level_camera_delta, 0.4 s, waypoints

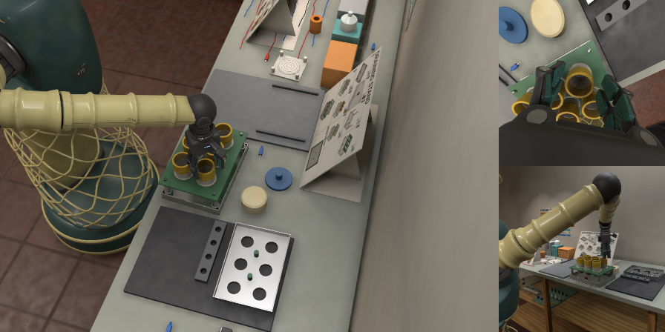R -129 1177 840, 0 100 0, -90 0 -44, 65. Camera 1354, -1 82 58, 100 1 0

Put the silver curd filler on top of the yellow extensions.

R538506427500472500533
